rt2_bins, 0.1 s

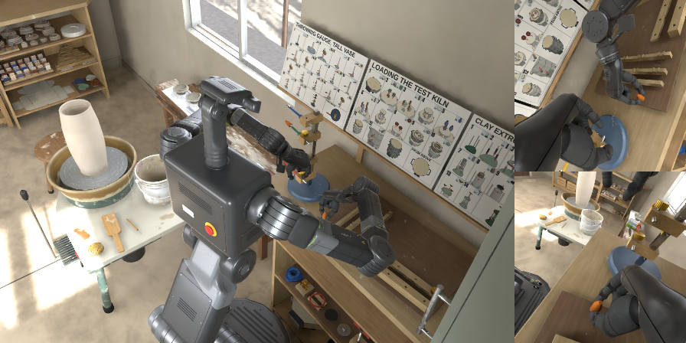R 401 -125 44, -26 6 -96, 17 98 1, 4, tips 15 33 124, 16 60 125, 6 45 65, -10 42 58, -21 41 52. L 363 -9 192, 12 14 -98, -76 65 0, 16, tips 15 -25 125, 15 -69 126, 7 -43 74, -10 -40 66, -21 -39 59. Base. Camera -620 -736 1315, 54 51 -67, 69 -73 0

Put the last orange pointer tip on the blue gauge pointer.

0 128 128 125 128 128 128 254 128 128 128 128 128 128 128 128 128 128 128 128 128 128 128 128 128 128 128 128 128 212 128 128 128 128 128 128 128 128 128 128 128 128 128 128 128 128 128 128
